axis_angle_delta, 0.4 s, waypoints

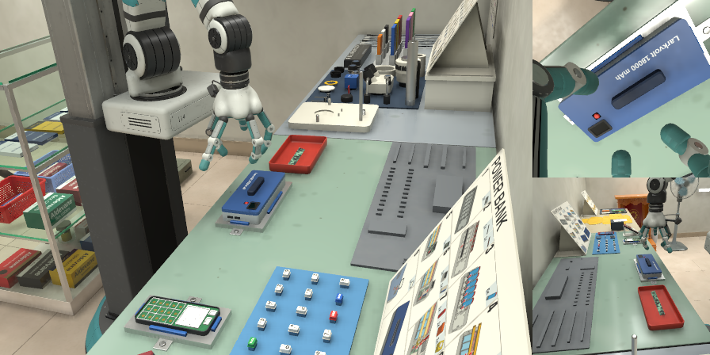R 381 -124 891, 0 0 -100, 98 17 0, 69, tips 0 -42 145, 113 -37 129, 25 35 145, -25 35 145, -113 -37 129. Base. Camera 972 -1015 1343, -46 77 -44, 87 48 -7

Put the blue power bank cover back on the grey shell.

position: -0.3 0.0 0.7; rotation: -0.58 -0.50 0.64 0.3; gripper: 7.0; thumb: 0.0 0.0 0.0; index: 0.0 0.0 0.0; middle: 0.0 0.0 0.0; ring: 0.0 0.0 0.0; little: 0.0 0.0 0.0
base: 0.0 0.0 0.0
